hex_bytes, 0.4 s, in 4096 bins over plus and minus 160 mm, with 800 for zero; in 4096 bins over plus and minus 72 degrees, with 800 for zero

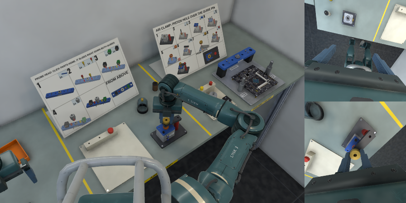R 58 889 667, 0 100 0, 100 0 -7, 29. L -359 659 271, 0 100 0, 82 0 57, 110. Base. Camera 1860, 0 76 65, 100 0 0

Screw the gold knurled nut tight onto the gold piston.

7FF808801806802D62FF1800800800800800800000800800800
